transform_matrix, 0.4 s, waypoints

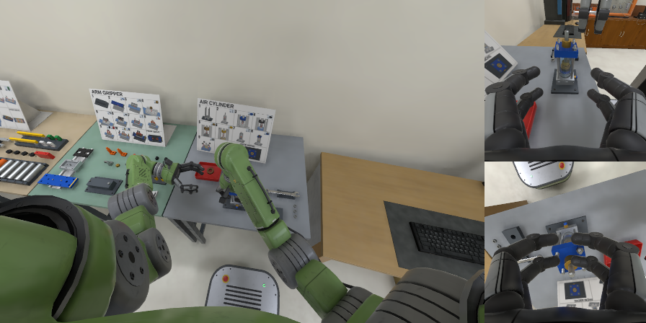R 397 85 187, 0 0 -100, 23 97 0, 15, tips 18 -16 131, 18 15 131, -18 15 131, -18 -16 131. L 461 258 160, 0 -97 -26, -100 0 0, 72, tips 18 44 147, 18 -44 147, -18 -43 147, -18 44 146. Base. Camera 105 12 830, 58 8 -81, 14 -99 0
right matrix: -0.974 0.228 0.004 0.397 0.228 0.974 0.003 0.085 -0.003 0.004 -1.000 0.187; gripper: 0.015; thumb: 0.018 -0.016 0.131; index: 0.018 0.015 0.131; middle: -0.018 0.015 0.131; ring: -0.018 -0.016 0.131
left matrix: 0.000 -1.000 -0.001 0.461 -0.256 0.001 -0.967 0.258 0.967 0.000 -0.256 0.160; gripper: 0.072; thumb: 0.018 0.044 0.147; index: 0.018 -0.044 0.147; middle: -0.018 -0.043 0.147; ring: -0.018 0.044 0.146
base: 0.000 0.000 0.000

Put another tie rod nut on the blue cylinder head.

right matrix: -0.995 0.101 -0.002 0.384 0.101 0.995 -0.004 -0.062 0.002 -0.004 -1.000 0.153; gripper: 0.018; index: 0.018 0.017 0.131; middle: -0.018 0.017 0.131; ring: -0.018 -0.017 0.131
left matrix: 0.000 -1.000 0.000 0.461 -0.256 0.000 -0.967 0.258 0.967 0.000 -0.256 0.160; middle: -0.018 -0.044 0.147; ring: -0.018 0.044 0.147
